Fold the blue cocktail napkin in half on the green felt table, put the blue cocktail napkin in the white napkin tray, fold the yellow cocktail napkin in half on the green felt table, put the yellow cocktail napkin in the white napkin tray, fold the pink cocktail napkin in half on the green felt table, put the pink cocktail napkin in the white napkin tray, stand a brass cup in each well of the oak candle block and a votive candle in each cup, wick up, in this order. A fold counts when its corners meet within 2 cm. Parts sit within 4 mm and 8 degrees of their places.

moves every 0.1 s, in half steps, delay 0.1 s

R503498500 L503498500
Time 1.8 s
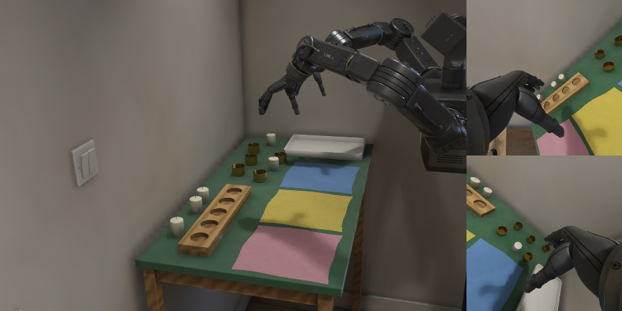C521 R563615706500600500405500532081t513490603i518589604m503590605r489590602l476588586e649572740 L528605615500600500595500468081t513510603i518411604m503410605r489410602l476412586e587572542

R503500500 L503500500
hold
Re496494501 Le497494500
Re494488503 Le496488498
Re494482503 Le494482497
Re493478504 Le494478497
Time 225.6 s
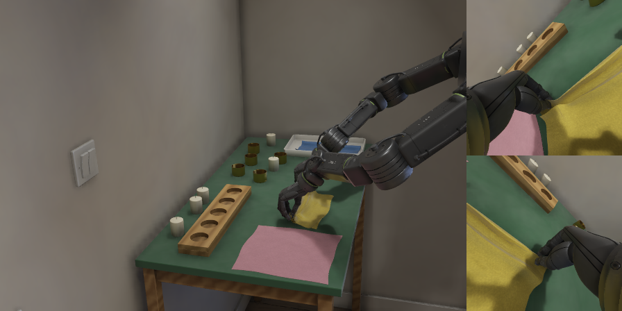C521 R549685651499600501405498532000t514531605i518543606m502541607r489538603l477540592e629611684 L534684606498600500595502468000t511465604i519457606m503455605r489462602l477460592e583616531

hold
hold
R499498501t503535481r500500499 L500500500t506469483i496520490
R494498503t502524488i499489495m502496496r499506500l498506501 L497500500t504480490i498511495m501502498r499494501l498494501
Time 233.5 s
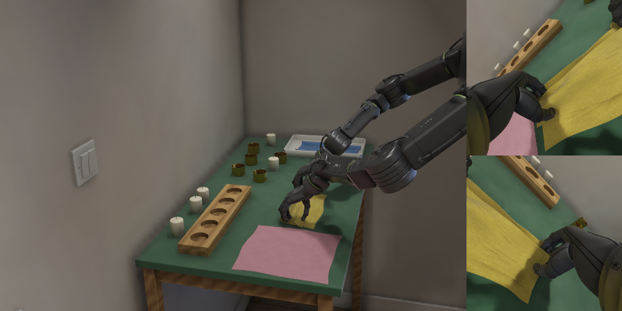C521 R552686651500600500405500532031t513520604i518563605m504565605r489561602l476562592e631612685 L538687605500600500595500468032t513480604i517438605m503433605r489438602l477437592e584618529

Lr500502500l500502500
Lt499502500m500503500r500502500l500502500
Rt500498501
Lt500502501
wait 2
Rr500499500
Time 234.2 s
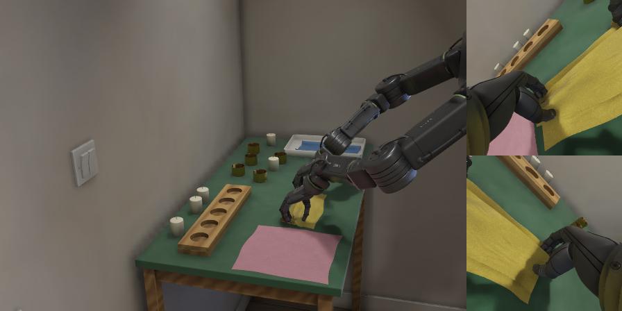C521 R553686651500600500405500532031t513519604i517562605m504564605r489558602l476559592e631612685 L539687605500600500595500468031t513481604i517438605m503437605r489443602l477441592e584618529

Lm500501501r500501500l500501500
Lt499503500i500498501m500499501r500498500l500498500
Lt497516500i500487500m500488501r501490501l502494500
Lt496519501i500486500r501487502l503493500
Lt497517500i500487500m500488501r500487501l502494500
Lt497515498i500493500m500489500r500489499l501495500
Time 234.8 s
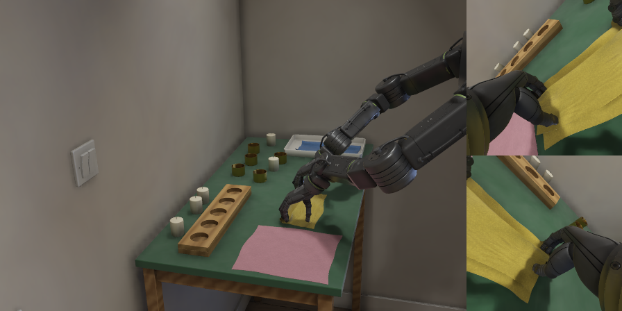C521 R553686651500600500405500532031t513519604i517562605m504564605r489558602l476559592e631612685 L539686605500600500595500468055t510496606i517427605m503430605r490432604l479435592e584618529

Lt498513497i500495500r500491498l500496500
Lr500493499l499496500
Ll499496500
hold
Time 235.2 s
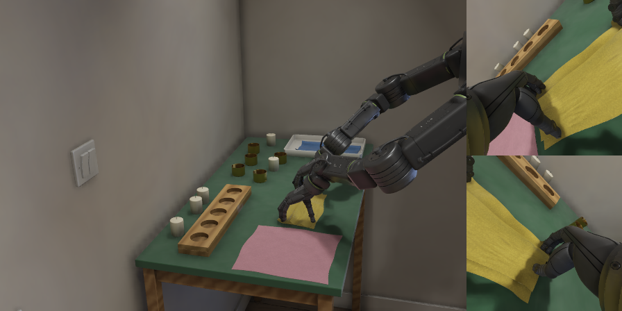C521 R553686651500600500405500532031t513519604i517562605m504564605r489558602l476559592e631612685 L539687605500600500595500468076t508510603i517421605m503424605r490422602l479430592e584618529

Ll500497500
Ll499496499
Ll499495499
Ll499495498
hold
Ll500498499
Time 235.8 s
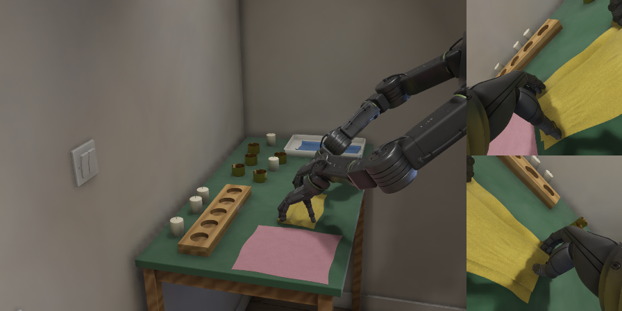C521 R553686651500600500405500532031t513519604i517562605m504564605r489558602l476559592e631612685 L539687605500600500595500468077t508511603i517420605m503424605r490421602l477422591e584618529

Rt498489500i500508500m500506500r500508500l501509500
Rt497480500r500510500l501508500
Rr500510500l501507500
Rt498486500m500502501r500507500l500505500
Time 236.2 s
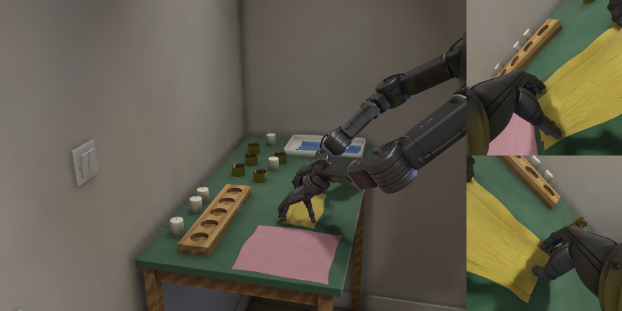C521 R553686651500600500405500532041t512513604i517566605m504567604r489564602l477566592e631612685 L539687605500600500595500468077t508511603i517420605m503423605r490421602l477422591e584618529

Rt499493500l500504500
Rl500503500
hold
hold
hold
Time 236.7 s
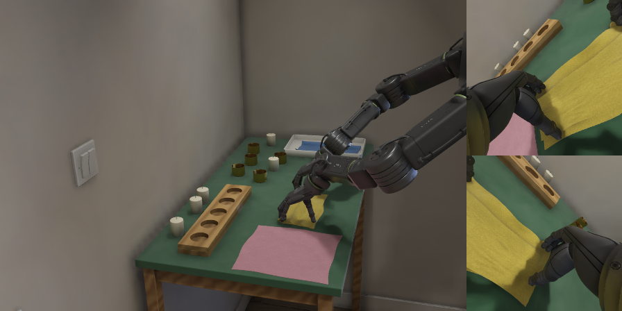C521 R553686651500600500405500532056t510500605i517568605m504568605r489571602l477572592e631612685 L539687605500600500595500468077t508511603i517420605m503423605r490421602l477421590e584618529

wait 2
R501492501 L501492499
R501482501 L501480499
R501474501 L499472499
R503470500 L501470499
L503478497
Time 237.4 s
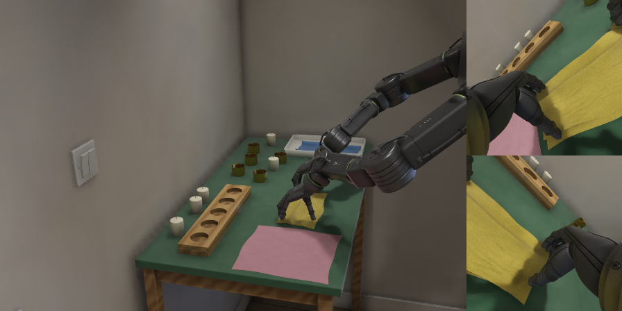C521 R553684652500600500405500532058t510499605i517570605m504569605r489571602l477572592e631611686 L538684605501600500595499468078t508511603i517420605m503420605r490421602l477421590e584617528

hold
R501496499
hold
Rt503502500i500496501m500496500r500496500l500497500 L500498500t505491502i500504500m500504500r500503500l500504501
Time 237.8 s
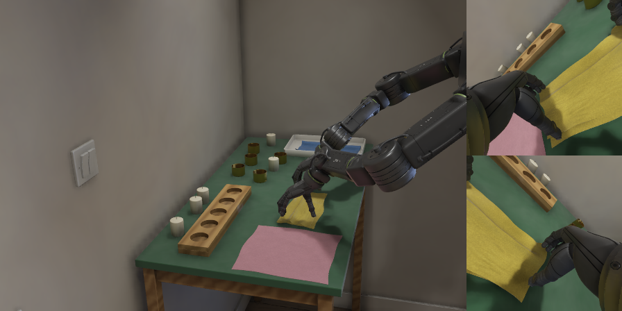C521 R553682651500600500405500532058t510499605i517570605m504569605r489571602l477572592e632610687 L539682605501600500595499468078t508511603i517420605m503420605r490421602l477421590e583616527

R497496500t503508500i500495501m500495500r500495500l500496500 L496496501t505486502i500509500m500510500r500509500l500510502
R493492501t502510500i500495500m500495500r500495500 L490492504t504484501i500512500m500512500r500511500l500512501
R486486502t501511500i500497500r500497500l500497500 L483488505t501488500i500512500m500512500r500511500l499502499
R479484503t500503500 L477484508t500489500i500505500m500505500r500505500
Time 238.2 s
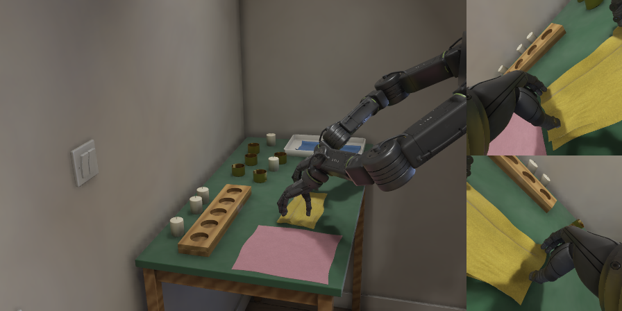C521 R552681652501600500405501532045t513507605i517565605m504564605r489566602l477568592e631610687 L537681605501600500595499468053t513496605i517431605m503431605r490430602l478433593e583616528

R476482503t500508499i500494499m500497499 L473482509t500498500i500501500m500501500r500504500l499501499
R476482503t500502500i500499500m499500500 L470482509t500490499i500505499m500503499
R479482503t500503500i500499500m499500500 L473482509t500498500i500502500m500502500
R481484503t500502500i500503500m500501500 L477484508500500503500i500501500m500500501
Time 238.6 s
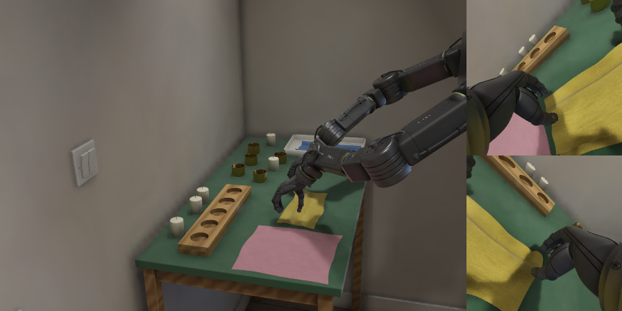C521 R548679652501600500405501532037t513513604i517562605m503563605r489565602l477566592e629609686 L533679607501600500595499468039t513487604i517437605m503435605r490435602l476434592e582614530

R483486502 L481486506t501489499i500505500m500503500
R487490501 L487490504t500499500i501500500m499500500
R493494501501500501500 L493494501t500499500i500499500m500501500
R499496499 L497496500t499504500m500499500
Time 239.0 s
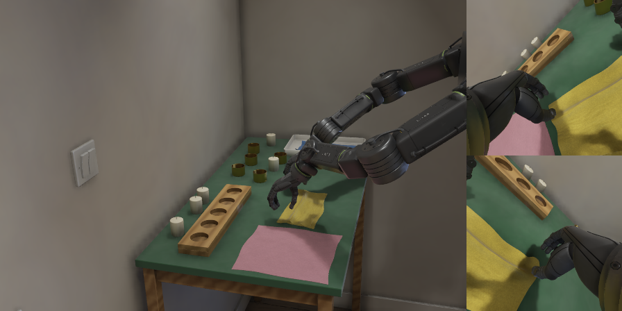C521 R545677653501600500405501532036t513515604i517564605m503563605r489565602l477566592e627608685 L529677608500600500595500468032t513482604i518439605m503437605r490435602l476434592e581613532

Lt500502500
L503498500
R503498500
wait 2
L506502497501500501500
L512506495503500506500
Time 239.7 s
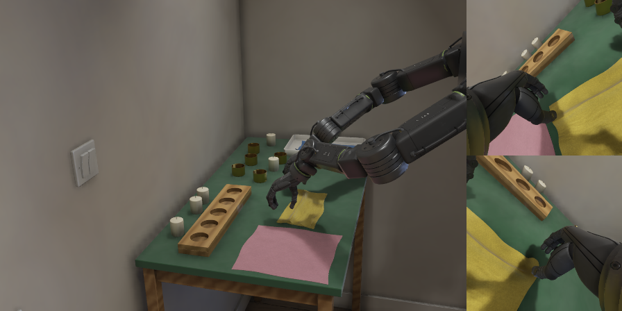C521 R544677653500600500405500532036t513515604i517564605m503563605r489565602l477566592e627608684 L529677608500600500595500468036t513485604i517437605m503436605r490435602l476434592e581613532

L517514489504500513500
L523518487505500517500
L525524485505500517500
L526524487506500516500
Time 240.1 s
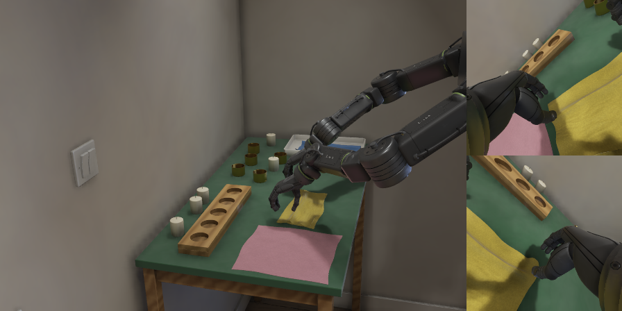C521 R544677653500600500405500532036t513515604i517564605m503563605r489565602l477566592e627608684 L531679606494600502595506468036t513485604i517437605m503436605r490436602l476434592e582615530

L523526490504500513500
L522524491504500510500
L516520494502502509500e509510495
L514516495
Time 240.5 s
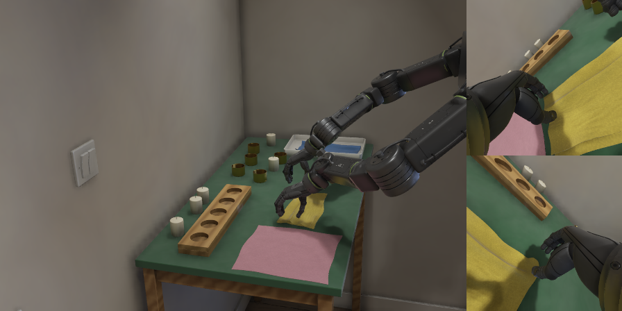C521 R544677653500600500405500532036t513515604i517564605m503563605r489565602l477566592e627608684 L534683605486599504594514468036t513485604i517437605m503436605r490436602l476434592e586619527

L509508498501500504500
hold
hold
hold
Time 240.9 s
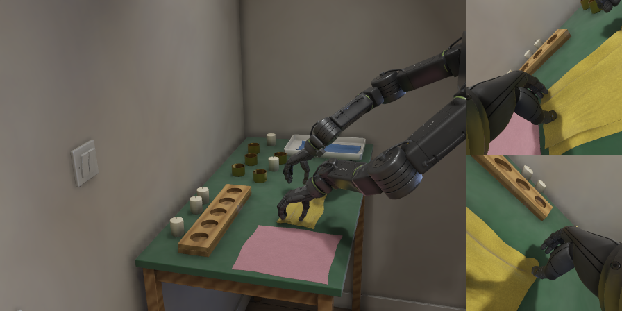C521 R544677653500600500405500532036t513515604i517564605m503563605r489565602l477566592e627608684 L535685604484599505593517468036t513485604i517437605m503436605r490436602l476434592e587620526

hold
hold
L501500499
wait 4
L504500499
L509500498
L513502496
L517502495
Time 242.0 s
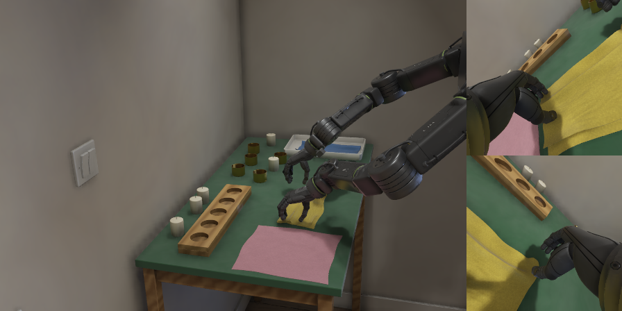C521 R544677653500600500405500532036t513515604i517564605m503563605r489565602l477566592e627608684 L536685604484599505593517468036t513485604i517437605m503436605r490436602l476434592e587620526

L517502495
L519502494
L514502495
Lt500503501
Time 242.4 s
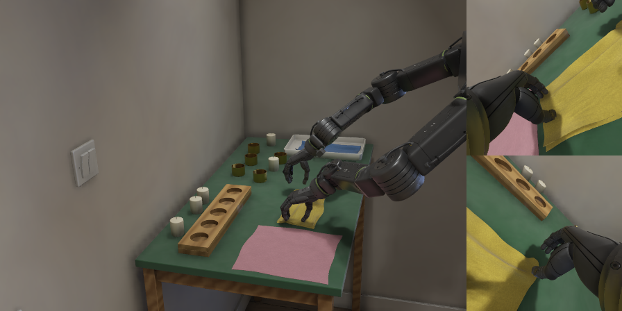C521 R544677653500600500405500532036t513515604i517564605m503563605r489565602l477566592e627608684 L538686603484598505593517468034t513483604i517437605m503436605r490436602l476434592e588621524

hold
Lt499505501
Lt499506501
Lt499507501
hold
Lt499508501
L503496497
R500500500 L503488497499500499500t499508500
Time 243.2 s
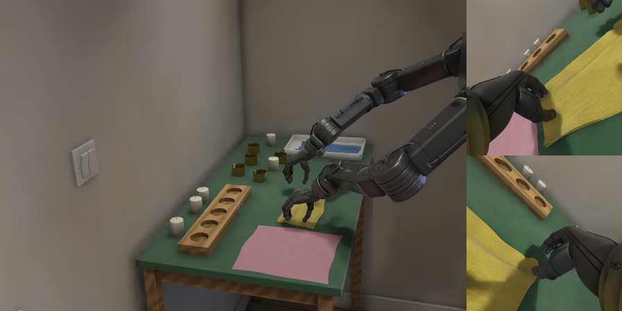C521 R544677653500600500405500532036t513515604i517564605m503563605r489565602l477566592e627608684 L539685603484599506593517468034t513483605i517437605m503436605r490436602l476434592e588621524

R499504501 L499478499499500496500t499508500
R497508503 L491468502498500491500t500504500
R498508504 L478470509498500489500t501497500
R498508504 L467480514496500487500t501495499
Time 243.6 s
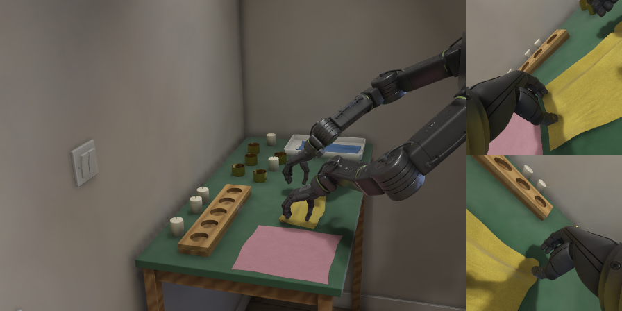C521 R544677653500600500405500532036t513515604i517564605m503563605r489565602l477566592e627608684 L539683603486599505594515468042t512491605i517437605m503436605r490436602l476434592e587619523

R498508504 L457490518498500489500
R498510504 L454494521496500490500t500497500
R497512503 L457500521496500490500t500499500
R499516501 L462506518495500488500
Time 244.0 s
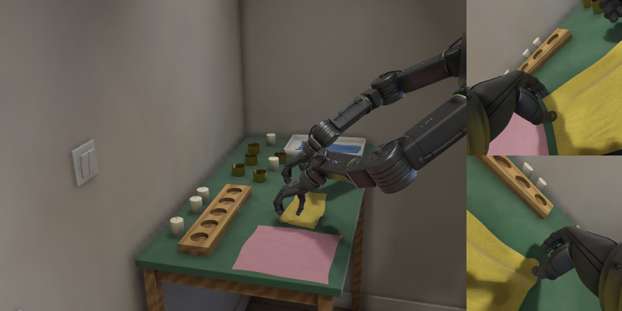C521 R543679654500600500405500532036t513515604i517564605m503563605r489565602l477566592e627609683 L532681606493600503594508468037t513486604i517437605m503436605r490436602l476434592e584617528

R500520500 L473512514496500490500
R501518501 L484514509498500491500
R503514500 L494512505
Le495494513
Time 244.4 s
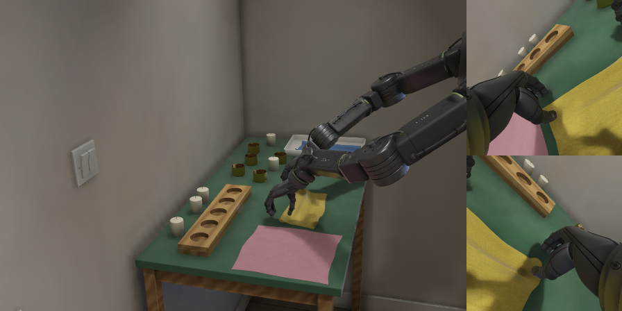C521 R543682654500600500405500532036t513515604i517564605m503563605r489565602l477566592e627610682 L527683608499600500595501468036t513485604i517437605m503436605r490436602l476434592e582616535

L500502500
R501498499
hold
L503498500
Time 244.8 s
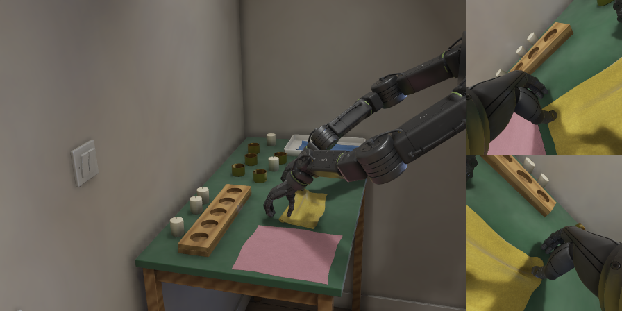C521 R543683654500600500405500532036t513515604i517564605m503563605r489565602l477566592e627611681 L527684609500600500595500468036t513485604i517437605m503436605r490436602l476434592e581615536

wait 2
R501504499 L504502499
R501512499 L504510499
R503518497 L506514500
R503518497 L506516500
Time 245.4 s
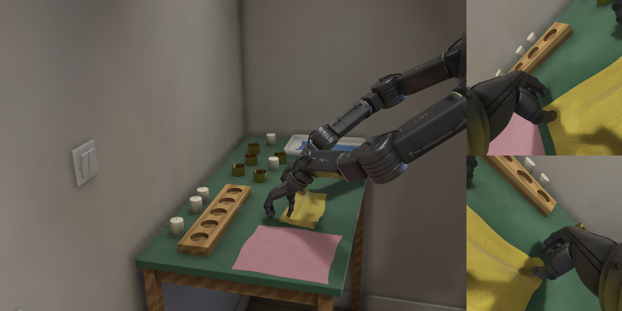C521 R542684654500600500405500532036t513515604i517564605m503563605r489565602l477566592e627611681 L527684609500600500595500468036t513485604i517437605m503436605r490436602l476434592e581615536

R503516497 L506514500
R503510500
R503506500 L504506499
hold
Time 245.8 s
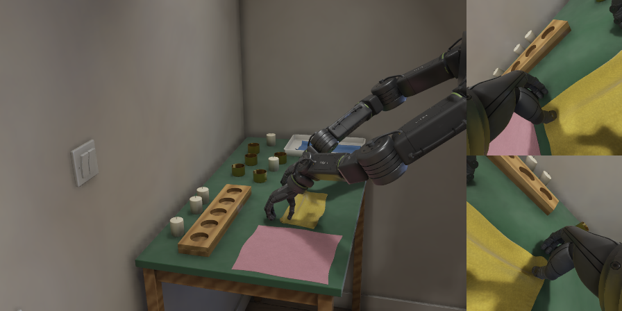C521 R542686654500600500405500532036t512515604i517564605m503563605r489565602l477566592e626612679 L527687609500600500595500468036t513485604i517437605m503436605r490436602l476434592e582616537

L503502500
R501504501
R501502501 Lt500502501
hold
Lt501503501
Rt500500501 L501502499499500501500
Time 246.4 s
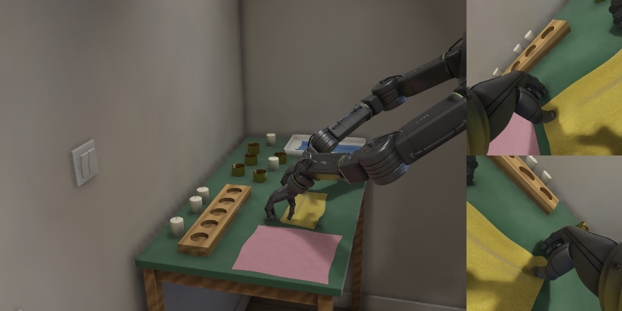C521 R542686654500600500405500532036t513515604i517564605m503563605r489565602l477566592e626612679 L528687609500600500595500468035t512484605i517437605m503436605r490436602l476434592e582616538

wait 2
Lt501503500
hold
Rt500505499i500497500m500497500r500496500l500498500 Lt500497500i500504500m500504500r500504500l500505500
R507502499t500506499i500496500m500495500r500495500l500497500 L506502497t500496500i500505500m500505500r500505500l500506500
R510502499i500496500r500494500 L510502496t500496500m500505500r500505500l500506500
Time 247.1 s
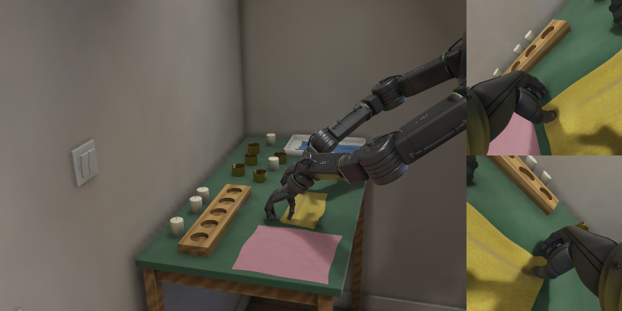C521 R542686654500600500405500532035t512515605i517564605m503563605r489564602l477566592e626612679 L527687609500600500595500468035t512484604i517437605m503437605r490436602l476435592e582616538

R511502498t500505500i500496500m500496500r500494500l500497500 L510502496t500495500i500505500m500505500r500506500l501505500
R510502499t500504500i500496500m500496500r500494500l500497500 L510502496t500496500i500505500m500505500r500506500l501505500
R511502498500500500500t500503500i500496500m500496500r500494500l500497500 L512502495t500496500i500505500m500505500r500506500l500505500
R511502498t500504500i500496500m500495500r500494500l500496500 L512502495t500496500i500505500m500505500r500506500l500505500
